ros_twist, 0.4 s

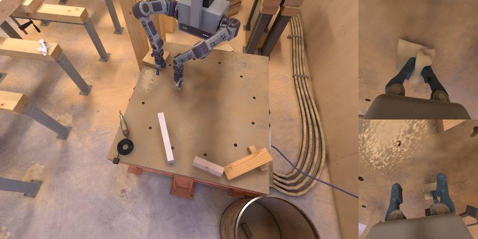R 317 -168 680, 0 0 -100, -100 8 0, 72. L 294 -24 589, 0 0 -100, 1 100 0, 7. Base. Camera 1091 440 1766, -39 -23 -89, -49 87 -1

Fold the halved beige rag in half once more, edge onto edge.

right_twist: {linear: {x: 0.000, y: 0.000, z: 0.000}, angular: {x: 0.00, y: 0.00, z: 0.00}}
right_gripper: {position: 0.072}
left_twist: {linear: {x: 0.000, y: -0.001, z: -0.001}, angular: {x: 0.00, y: 0.00, z: 0.00}}
left_gripper: {position: 0.034}
cmd_vel: {linear: {x: 0.000, y: 0.000}, angular: {z: 0.000}}
